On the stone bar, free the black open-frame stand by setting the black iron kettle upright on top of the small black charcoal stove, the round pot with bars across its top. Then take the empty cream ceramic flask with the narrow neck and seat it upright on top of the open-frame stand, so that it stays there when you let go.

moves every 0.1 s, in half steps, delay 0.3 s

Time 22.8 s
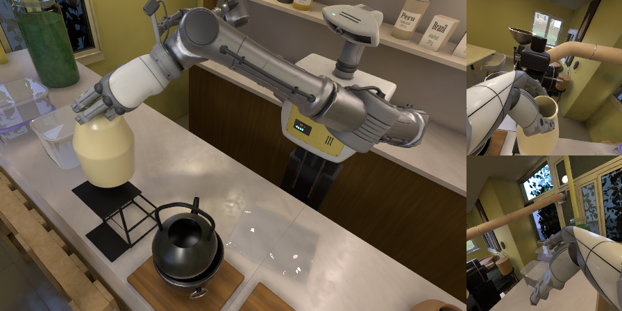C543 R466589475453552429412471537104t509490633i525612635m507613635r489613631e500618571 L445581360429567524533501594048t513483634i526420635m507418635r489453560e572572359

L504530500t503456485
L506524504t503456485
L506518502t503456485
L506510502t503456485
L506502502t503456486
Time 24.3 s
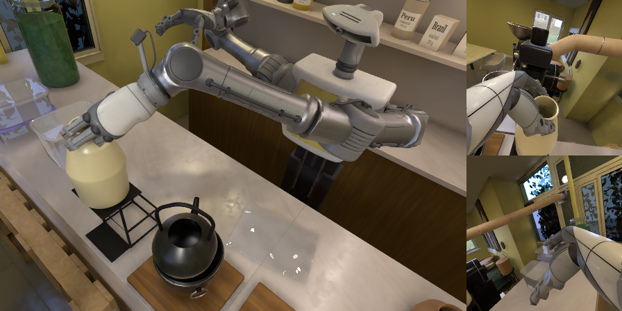C543 R466589475453552429412471537104t509490633i525612635m507613635r489613631e500618571 L440592357429567524533501594052t513486634i526419636m507417635r489453560e569579360

Lt499505499i500492500m500492500r500502505
Lt499505500i499492500m500492500
Lt500502500r500501506
Lt500499501m500499500r500501506
Lm500501500r500501505
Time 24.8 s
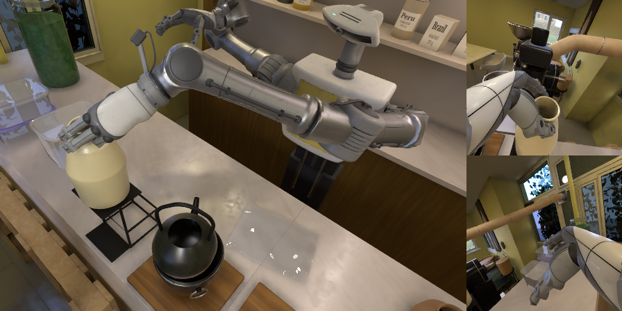C543 R466589475453552429412471537104t509490633i525612635m507613635r489613631e500617571 L441592356429567523532501595063t512490633i526412636m507410635r489454563e569579360

L508494501t500501500i500497500m500499500r500501504
L512490497r500501502
L518484495t499503500i500496500m500496500
L522482494t499505500i500495500m500495500
L522480496t500502500i500497500m500497500
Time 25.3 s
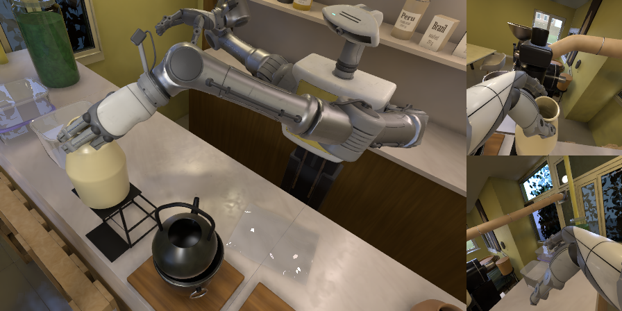C543 R466589475453552429412471537104t509490633i525612635m507613635r489613631e500618571 L441591356429567523533501595068t512491634i525408636m507407635r489456571e569579359

L524480496t499504500i500495500m499495500
L528476494i500497500m499497500
L537468489t499506500i500494500m500494500
L549456486t500502500i500498500m500498500
L559444481t499504500i500495500m500496500
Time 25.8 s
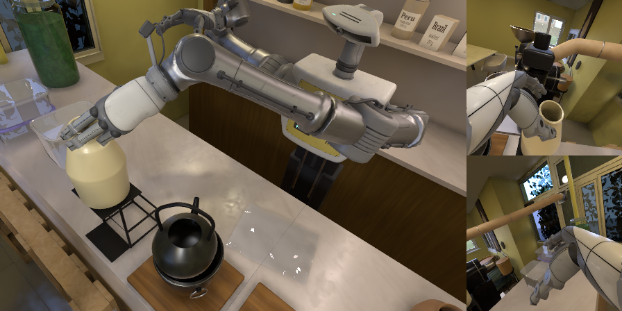C543 R466589475453552429412471537104t509490633i525612635m507613635r489613631e500618571 L446587355429567523533501595079t511497634i525401636m507401635r489457571e573577356

L559442481m500497500
L553450482t499506500i500494500m500494500
L539464487t500503500i500498500m500497500e519494487
L528478494t499505500i500496500m500495500
L516488499t499505499i500495499m500495500
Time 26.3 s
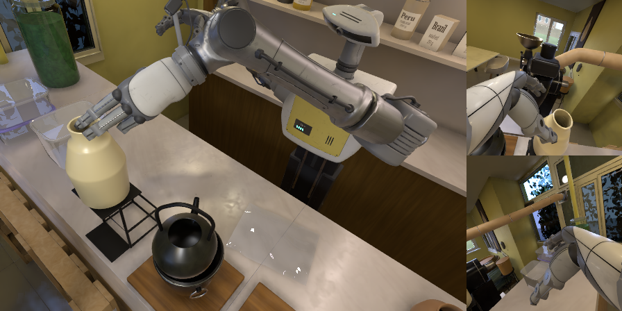C543 R466589475453552429412471537104t509490633i525612635m507613635r489613631e500618571 L459574350429566523532502595092t510503634i525395636m507395635r489457571e583571350

Li500496499m500495500
L506496500
hold
hold
hold
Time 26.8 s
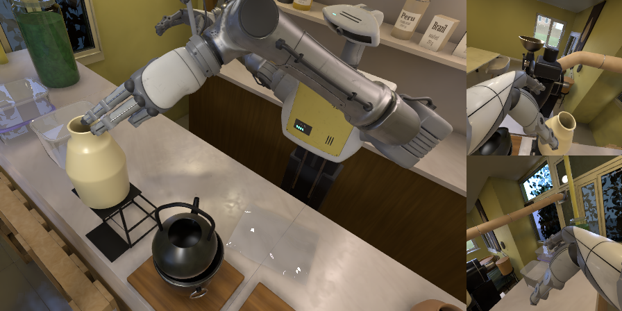C543 R466589475453552429412471537104t509490633i525612635m507613635r489613631e500618571 L463570349429567523533501595104t509510633i525389635m507388635r489457571e587569347

hold
L504498502
hold
hold
hold
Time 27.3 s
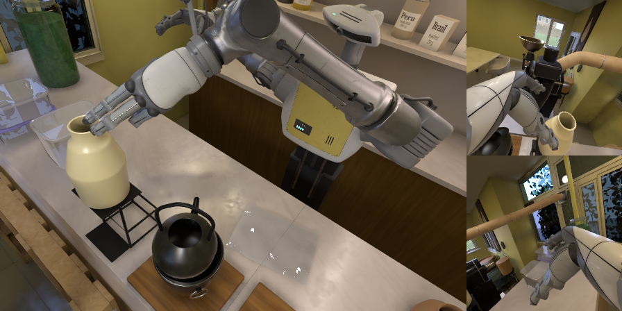C543 R466589475453552429412471537104t509490633i525612635m507613635r489613631e500618571 L463570349429567523533501595104t509510633i525391636m507387635r489457571e587569347

hold
hold
hold
hold
hold
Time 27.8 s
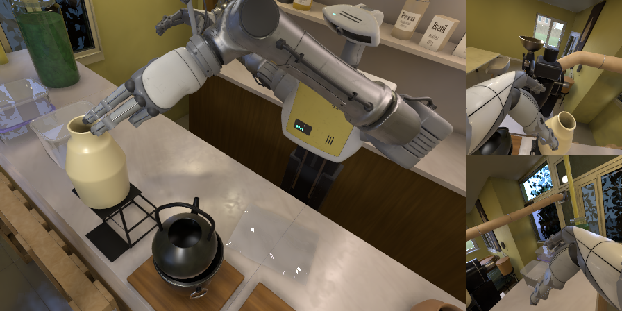C543 R466589475453552429412471537104t509490633i525612635m507613635r489613631e500618571 L463570349429567523533501595104t509510633i525391636m507387635r489457571e587569347

done
